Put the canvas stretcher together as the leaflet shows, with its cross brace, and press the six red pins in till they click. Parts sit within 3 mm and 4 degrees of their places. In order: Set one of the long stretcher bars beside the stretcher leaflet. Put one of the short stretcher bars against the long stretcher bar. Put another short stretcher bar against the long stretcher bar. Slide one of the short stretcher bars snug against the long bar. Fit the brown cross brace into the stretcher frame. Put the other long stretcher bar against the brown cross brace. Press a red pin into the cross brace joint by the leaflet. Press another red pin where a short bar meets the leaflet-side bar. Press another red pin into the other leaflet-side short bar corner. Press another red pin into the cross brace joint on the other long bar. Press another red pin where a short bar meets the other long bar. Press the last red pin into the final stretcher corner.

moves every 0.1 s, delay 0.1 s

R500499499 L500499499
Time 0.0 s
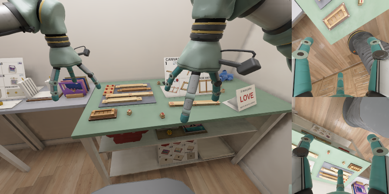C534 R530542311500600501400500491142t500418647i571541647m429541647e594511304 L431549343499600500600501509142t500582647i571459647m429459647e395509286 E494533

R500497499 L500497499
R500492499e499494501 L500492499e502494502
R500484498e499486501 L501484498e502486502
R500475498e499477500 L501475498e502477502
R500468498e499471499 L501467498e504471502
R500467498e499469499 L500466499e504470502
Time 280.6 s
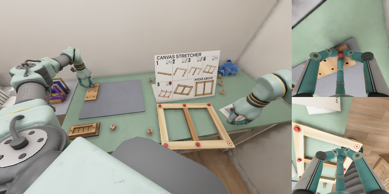C548 R604615313499600500482500402000t500494646i504503647m494502647e632546249 L396632398500600499485501599014t500517644i512493643m488493643e395560328 E527548

Lt500493498
hold
Lt500493497
Lm508505496
L501497498
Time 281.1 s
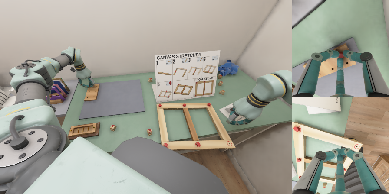C548 R604615313499600500482500402000t500494646i504503647m494502647e632546249 L396632398500600499485501599011t500516644i511494643m489493643e395560328 E527548

L501495498i492505496
L501494498
L500494498
hold
hold
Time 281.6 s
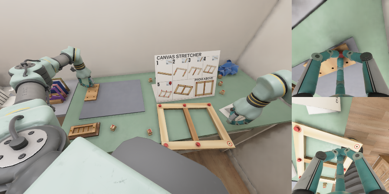C548 R604615313499600500482500402000t500494646i504503647m494502647e632546249 L397631397500600499485501599011t500516644i511494643m489493643e395560328 E527548

hold
hold
Lt500496499i496503498m504503498
L500498499500500501500t500499500i499500500m501500500
Lt500502500i501499500m499499500
Li502499500m498499500
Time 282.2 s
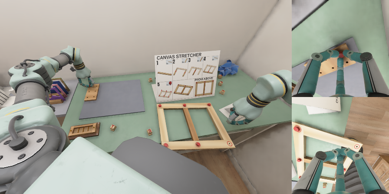C548 R604615313499600500482500402000t500494646i504503647m494502647e632546249 L396631397500600499485501599012t500516645i511493644m488493644e395560328 E527548

L500499499t500502499
L500500498
Li501499500m499499500
Lt500502502i504498502m496498502
Lt500503502i505497502m495497502
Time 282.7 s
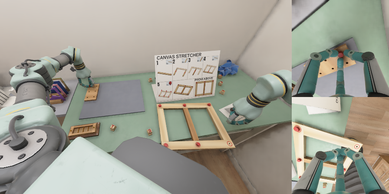C548 R604615313499600500482500402000t500494646i504503647m494502647e632546249 L396631398499600499485501599017t500519644i513492643m487492644e395560328 E527548

Lt500503502i505497502m495497502
Lt500502501i504498502m496498502
hold
Lt500510500i509495501m491495501
L501498499t500512500i510494500m490494500
hold
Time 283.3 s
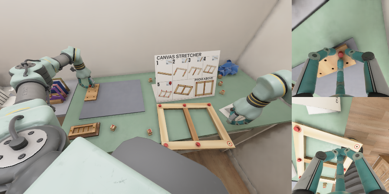C548 R604615313499600500482500402000t500494646i504503647m494502647e632546249 L396631398499600499485501599030t500523646i520489647m480488647e395560328 E527548

hold
hold
Li501499500
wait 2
Lt500496500i496502500m504502500
hold
Lt500496500m504502500
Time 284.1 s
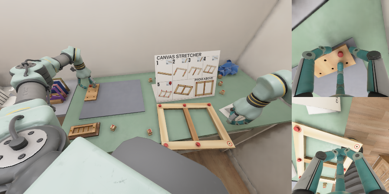C548 R604615313499600500482500402000t500494646i504503647m494502647e632546249 L396631398499600499485501599050t500533646i529483646m471483646e396560328 E527548

Lt500496500i496502500m504502500
Lt500496500i496502500m504502500
Lt500496500i496502500m504502500
Lt500496500i496503500m504503500
Lt500496500i496503500m504503500
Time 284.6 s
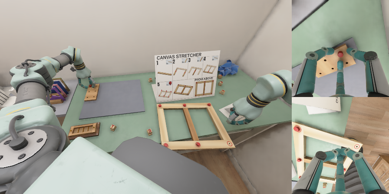C548 R604615313499600500482500402000t500494646i504503647m494502647e632546249 L396631398499600499485501599036t500526646i523486646m477487646e396560328 E527548

Lt500496500m504503500
L500497498t500496500i496502500m504502500
L500495498t500496500i496502500m504502500
L501493498t500496500i496502500m504502500
L501493498t500496500i496502500m504502500
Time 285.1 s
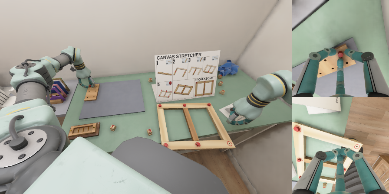C548 R604615313499600500482500402000t500494646i504503647m494502647e632546249 L396631398499600499485501599024t500520646i517490646m483490646e396560328 E527548

Lt500496500i496502500m504502500
Lt500496500i496502500m504502500
Lt500496500i496503500m504503500
Lt500496500i496503500m504503500
Lt500496500i496503500m504503500
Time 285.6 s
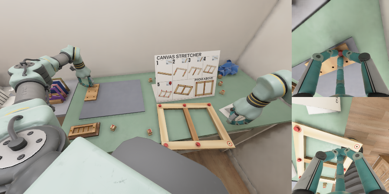C548 R604615313499600500482500402000t500494646i504503647m494502647e632546249 L396630398499600499485501599012t500514646i512493647m488493647e395559328 E527548

Lt500502500i503498500m498498500
L500498499t500511500i510494499m490494499
Lt500513500i512493499m488493499
L500500499t500508500i507496500m492495500
L501502498t500502500m497498500
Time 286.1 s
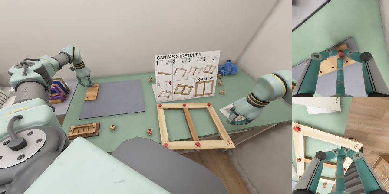C548 R604615313499600500482500402000t500494646i504503647m494502647e632546249 L396630398499600499485501599023t500521646i517490646m484490646e395559328 E527548

L501503498t500499500
L501504498i499501500m501501500
Lt500499500
hold
hold
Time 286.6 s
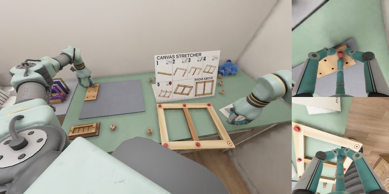C548 R604615313499600500482500402000t500494646i504503647m494502647e632546249 L396631398499600499485501599028t500523647i519489646m481489646e396560328 E527548

Lt500498500i498501500m501501500
L502498498t500495500i496502500m504502500
hold
Lt500495500i496502500m504502500
Lt500495500i496502500m504502500
Lt500495500i496502500m504502500
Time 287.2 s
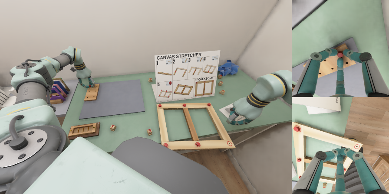C548 R604615313499600500482500402000t500494646i504503647m494502647e632546249 L396631398499600499485501599018t500517646i515491646m485491646e396560328 E527548

Lt500495500i496502500m504502500
Lt500501500i500501500m504502500
Lt500497499i497502499m503502499
Lt500493496i491506495m508505495
Lt500487493i484508490m513508491
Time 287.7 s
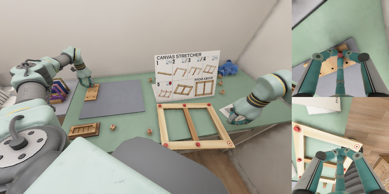C548 R604615313499600500482500402000t500494646i504503647m494502647e632546249 L396631398499600499485501599013t500514647i514493647m488493647e396560328 E527548

Lt500486493i483509489m515509490
Lt500487494i484509490m514508491
Lt500488494
R504499495 L500496498
R511499488 L500493497
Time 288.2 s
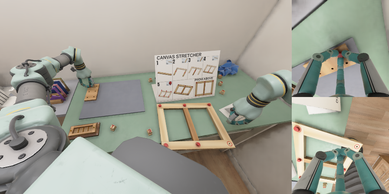C548 R604615313499600500482500402000t500494646i504503647m494502647e632546249 L396631398499600499485501599010t500513646i512493646m489494646e396560328 E527548

R521499478 L500489497
R532499466 L501485497
R540498456 L502480497
R546498450 L503475497
R547497449 L510475493501501499500
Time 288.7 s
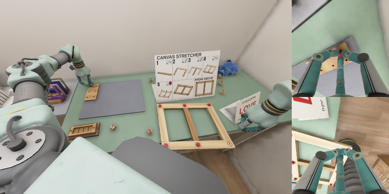C548 R614615303499600500482500402000t500494646i504503647m494502647e636545239 L397627397499600499485501599010t500513646i512493646m489494646e395558327 E527548

R547497451 L520480486
R542498456 L530487478500502499500e485490487
R535498462 L535492473500502500500
R525499472 L538496471499503500500
L539497471500503500500
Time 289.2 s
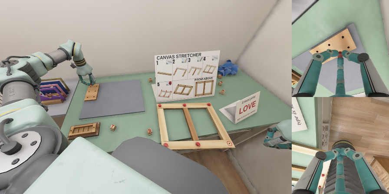C548 R630614286499600500482500402000t500494646i504503647m494502647e641545218 L405621392499600500487500599010t500513646i512493646m489494646e390555324 E527548

L543498470500503500500
R502499497 L550499466500504499500i485510491m515507492
L552500465
L548500467499503499500
L536499474
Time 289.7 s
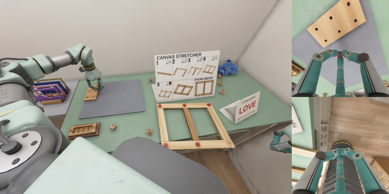C548 R633614283499600500482500402000t500494646i504503647m494502647e641546214 L423621379500600500491500600010t500513646i512493646m489494646e386554320 E527548

L521498484500502500500
hold
hold
hold
L500499499
hold
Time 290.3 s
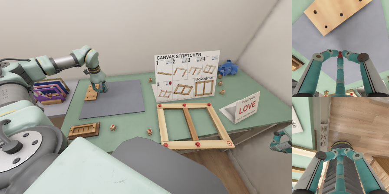C548 R633614283499600500482500402000t500494646i504503647m494502647e641546214 L430621375500600500493500600010t500513646i512493646m489494646e386554320 E527548

hold
L500499499
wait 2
B500497502
B502488509
L500499499 B504475519
L503497498 B507462530
B509451539
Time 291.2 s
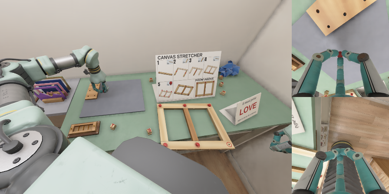C548 R634613283499600500482500402000t500494646i504503647m494502647e643546213 L431622374500600500493500600010t500513646i512493646m489494646e388554319 E527548

B511442545
B512436550
R499498500 B513434552
B513434552
B512438548
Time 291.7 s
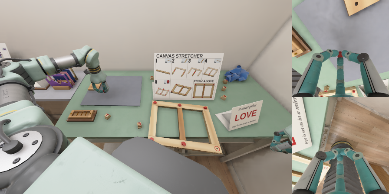C548 R633614283499600500482500402000t500494646i504503647m494502647e641546214 L430621375500600500493500600010t500513646i512493646m489494646e386554321 E527548

B510445544
B508454536
B506465527
B504478517
hold
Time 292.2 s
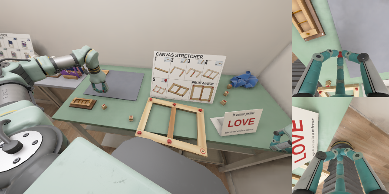C548 R632614283498600500482500402000t500494646i504503647m494502647e639545214 L430621375499600500493500600010t500513646i512493646m489494646e384554320 E527548

hold
hold
hold
L502497498500500500500
hold
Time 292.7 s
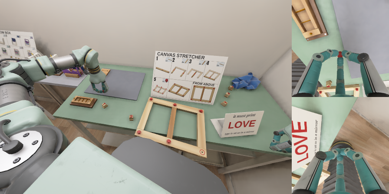C548 R633613283499600500482500402000t500494646i504503647m494502647e642545213 L430622374500600500493500600010t500513646i512493646m489494646e387554319 E527548

L502498499
hold
hold
hold
hold
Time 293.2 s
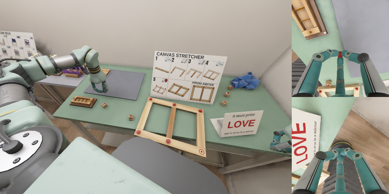C548 R633614283499600500482500402000t500494646i504503647m494502647e641545214 L430621375500600500493500600010t500513646i512493646m489494646e386554320 E527548

hold
L512498494500501500500
L525497488
L546497480500503500500
L561497474500504500500
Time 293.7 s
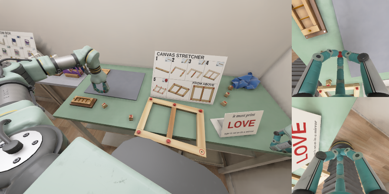C548 R633614283499600500482500402000t500494646i504503647m494502647e641545214 L433621374500600500494500600010t500513646i512493646m489494646e386554320 E527548

L573499468500505500500
L578500465500505500500
L580501463500504500500
R498499499 L580501462500504500500
R487500502502502501500 L579501460500505500500
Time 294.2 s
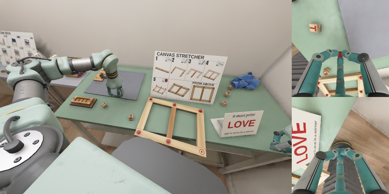C548 R633614283499600500482500402000t500494646i504503647m494502647e641545214 L459621362499600500499500600010t500513646i512493646m489494646e397557330 E527548

R472502506504503502500 L578501458500505499500e559510533
R451503512506506504500 L575501456500505499500
R434503518508508505500 L572501455500505499500
R423504521509510507500 L570501453500505500500
R418504522510511508500 L568501451499505500500
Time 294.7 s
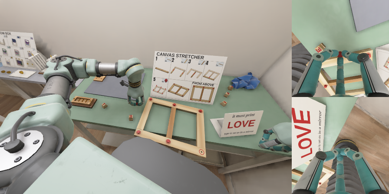C548 R621615286496600505477504403000t500494646i504503647m494502647e640547216 L490623347500600500506500600010t500513646i512493646m489493646e419562342 E527548

R415504521510511509500 L568500450499505500500
R413503521510511509500 L568500448499505499500
R411503522510511509500 L569500449500505499500
R413503526510511510500e482521557 L569501449500505499500
R421504537509510510500e477523561 L568500448500505500500
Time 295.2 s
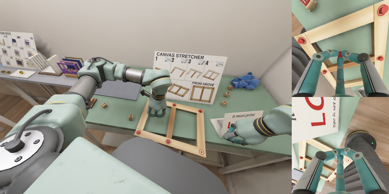C548 R588617296488597519463514408000t500494646i504503647m494502647e638554230 L517623327499600500512501599010t500513646i512493646m489493646e449566348 E527548

R435505550508510510500e474521560 L567499447500505500500
R462504565506508508500e473520553 L564497443500505500500
R489503575505505505500e475514544 L561497442500505499500
R512504577e479508535 L554497446500504499500
R524507574502501501500e480505531 L546497453500503499500
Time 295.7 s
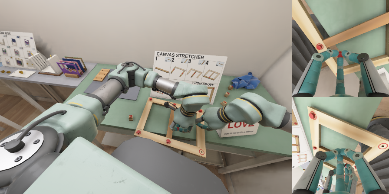C548 R566619316480593530450517415000t500494646i504503647m494502647e629562252 L543623306499600500519501598010t500513646i512493646m489493646e483568342 E527548

R526517567 L538498461500503499500
R523526558 L532499467
R514532542 L529500470500503499500
R506533526 L527502473
R501527512 L524503476500502500500
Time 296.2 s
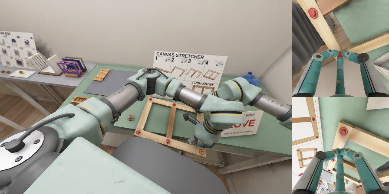C548 R574626342479593532449517416000t500494646i504503647m494502647e620565263 L559623291500600500523500597010t500513646i512493646m489493646e502569332 E527548

R498521504 L520504479500502500500
L512503486t501488494i485511491
R498508499 L506501492
hold
hold
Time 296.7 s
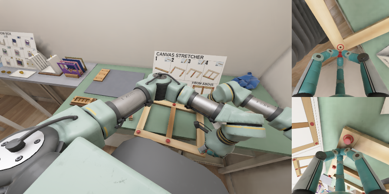C548 R574633346479592533449519416000t500494646i504503646m494502647e618570266 L566624284499600500526500597010t500513646i513493646m489493646e511570327 E527548

R499508499
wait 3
L497499502
Lt501488494i484510490m513508492
hold
hold
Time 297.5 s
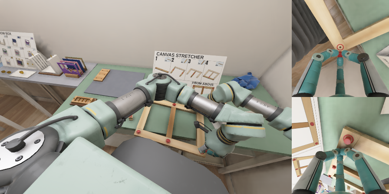C548 R574633346479592533449519416000t500494646i504503646m494502647e618570266 L566624284499600500526500597010t500513646i513493646m490493646e511570327 E527548

Lt501488494
Lt501488494
Lt501488494m513508492
L498500501t501488494
L496503503t501488494
L495506504t501488493
L496508503t501488493
L498507502t501488494
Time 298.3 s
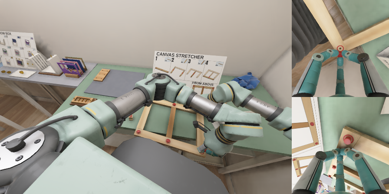C548 R574633346479592533449519416000t500494646i504503646m494502647e618570266 L566625285499600500526500597010t500513646i512493646m489494646e510570328 E527548

L499506500t501488494
L499504500t501488494
Lt501487494
Lt501487494
Lt501487494
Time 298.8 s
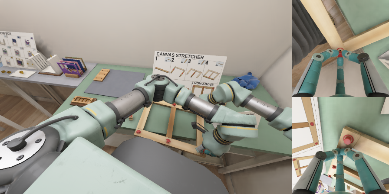C548 R574633346479592533449519416000t500494646i504503646m494502647e618570266 L565628285500600500526500597010t500513646i512493646m489494646e509572328 E527548

Lt501487493m512508492
Lt501487493
L499500500t501487493
L499501500t501488494
L499503501t501488494
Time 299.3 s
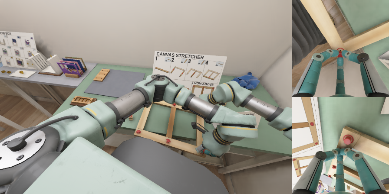C548 R574633346479592533449519416000t500494646i504503646m494502647e618570266 L565628285500600500526500597010t500513646i512493646m489494646e509572328 E527548

L499505500t501488494
L499506500t501488494m512507493
Lt501488494
Lt501488494
Lt501488494
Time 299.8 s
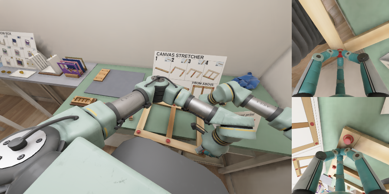C548 R574633346479592533449519416000t500494646i504503646m494502647e618570266 L566630285499600500526500597010t500513646i512493646m489494646e509573327 E527548

Lt501488494
Lt501488493i484511489
Lt501488493
Lt502482490i478514484m519511487
Lt502478487i474517480m524514483
L499501501t502478487i473517479m524514482
L499502501t502478487
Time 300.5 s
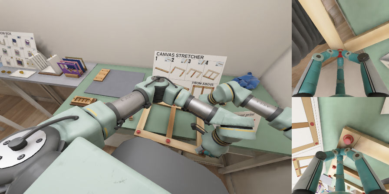C548 R574633346479592533449519416000t500494646i504503646m494502647e618570266 L566630285500600500526500597009t500512646i512493646m489494645e509573327 E527548

L498504501t502478487
L498506500t502478487
L499508500t502478487
L499509500t502478487m524513483
L499510499t502478487
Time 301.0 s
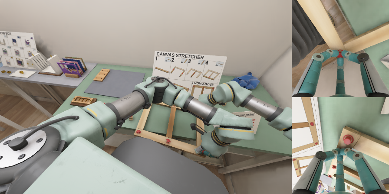C548 R574633346479592533449519416000t500494646i504503646m494502647e618570266 L566631285500600500526500597009t500512646i512493646m489494645e509574327 E527548

L499511499t502478487
L499511499t502478487
L499512500i473515480m525514481
L499512500499500501500
L498512500
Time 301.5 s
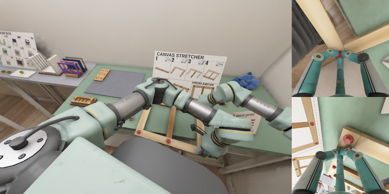C548 R575633346479592533449519416000t500494646i504503646m494502647e619570266 L566632285500600500525500597009t500512645i512493645m490494645e510575327 E527548

L498510500
L498507500
L498505500
L498502500
L498500500
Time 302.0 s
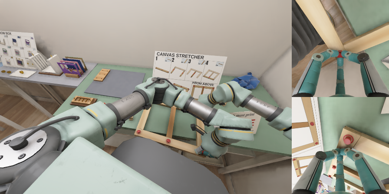C548 R575633346479592533449519416000t500494646i504503646m494502647e619570266 L566632285499600500526500597009t500512645i512493645m490494645e509575327 E527548

L498498500
R499508499
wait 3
L497499500
L496499501
L495499501
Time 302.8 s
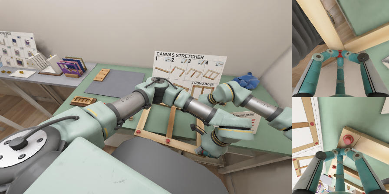C548 R574633346479592533449519416000t500494646i504503646m494502647e618570266 L565632285499600499526501597009t500512646i512493646m489494645e509574327 E527548

hold
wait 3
Lt500489494i486509492m514508492
Lt500499500i499500500m501500500
L498498501t500501500i501499500m499499500
Lt500502500i502499500m498499500
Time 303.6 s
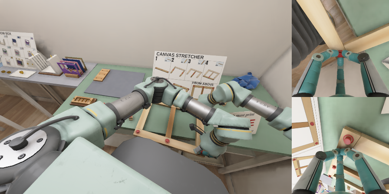C548 R574633346479592533449519416000t500494646i504503646m494502647e618570266 L565632285499600499525501597011t500513646i513493646m488494646e508575327 E527548

L498499501t500503499i503498499m498498499
Lt500509500i507496500m493496500
Lt500511500i508496500m490494500
Li507496501
Lm495497501
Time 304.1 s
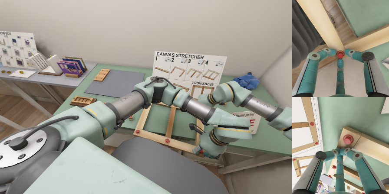C548 R574633346479592533449519416000t500494646i504503646m494502647e618570266 L564632285499600499525501597029t500523646i519489646m480489646e508574328 E527548

Lm499499501
L499493500
L499482500
L496466502
L491450507
R499502499 L480442516
